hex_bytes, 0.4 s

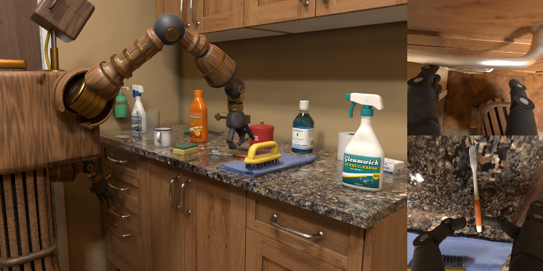R 132 275 1355, 7 99 12, 52 -14 84, 27, tips 0 -24 129, 23 100 131, 0 20 130, -23 101 130. L -478 633 1732, 37 88 31, 64 0 -77, 126, tips 0 76 145, 23 -74 147, 0 -74 147, -23 -74 147. Camera 1227, 0 17 99, 100 0 0

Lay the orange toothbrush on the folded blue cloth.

8038209BF800800800C9E8008008008007F380D800800800800800800800800800800800800000800800800800800800800800800800800800
